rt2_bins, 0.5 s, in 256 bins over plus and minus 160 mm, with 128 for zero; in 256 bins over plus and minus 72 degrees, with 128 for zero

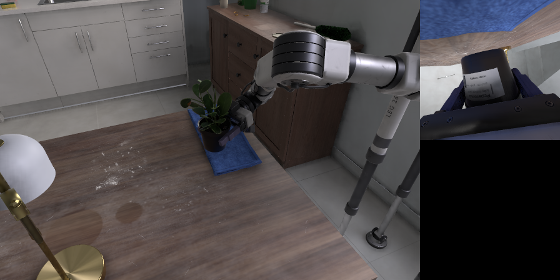R 692 -270 847, 90 35 -27, -36 93 0, 83. Camera 914 356 1321, -26 -76 -60, -94 35 -3

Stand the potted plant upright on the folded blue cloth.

0 85 58 128 128 128 119 74
